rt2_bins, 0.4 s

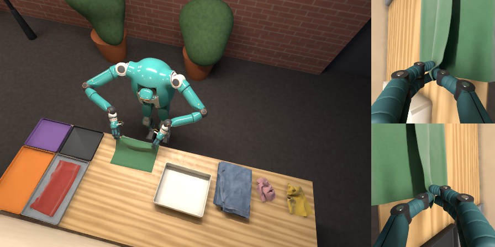R 515 -143 910, 65 35 -67, 72 0 70, 0, tips 0 -5 146, 12 1 145, -12 7 148. L 513 169 911, 66 -34 -67, -72 0 -70, 0, tips 0 4 146, 12 -4 147, -12 -5 147. Base. Camera 1099 491 2483, -48 -7 -87, -23 97 5

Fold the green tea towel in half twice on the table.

0 99 128 99 128 135 128 254 128 128 128 128 128 128 128 128 128 99 126 98 128 134 128 255 128 128 128 128 128 128 128 128 128 128 128 128
